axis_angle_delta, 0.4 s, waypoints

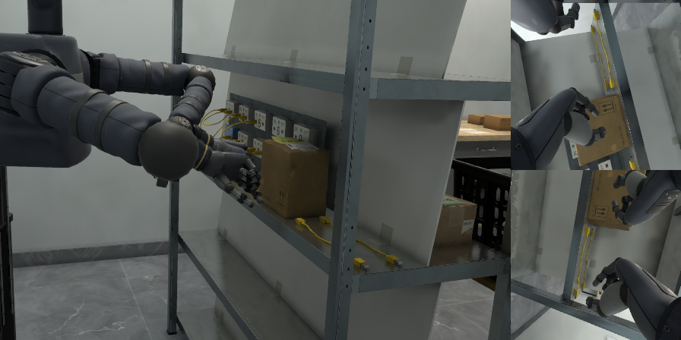R 508 -85 117, 67 -47 -58, 57 82 0, 12, tips 15 27 124, 15 66 126, 6 44 74, -10 40 66, -21 39 59. L 496 144 116, 41 71 -58, -87 50 0, 12, tips 15 -27 125, 15 -66 126, 7 -43 74, -10 -40 66, -22 -39 60. Base. Camera 408 -1298 453, 8 97 -21, 100 -7 5

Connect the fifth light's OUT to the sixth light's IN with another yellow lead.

right position: 0.0 -0.2 0.0; rotation: 0.95 -0.13 0.29 0.1; gripper: 1.2; thumb: 0.0 0.0 0.0; index: 0.0 -0.1 0.0; middle: 0.0 0.0 0.0; ring: 0.0 0.0 0.0; little: 0.1 0.0 -0.1
left position: 0.0 -0.1 0.0; rotation: 0.97 -0.07 0.25 0.1; gripper: 1.2; thumb: 0.0 0.0 0.0; index: 0.0 0.0 0.0; middle: 0.0 0.0 0.0; ring: 0.0 0.0 0.0; little: 0.0 0.0 0.0
base: 4.0 0.0 0.0
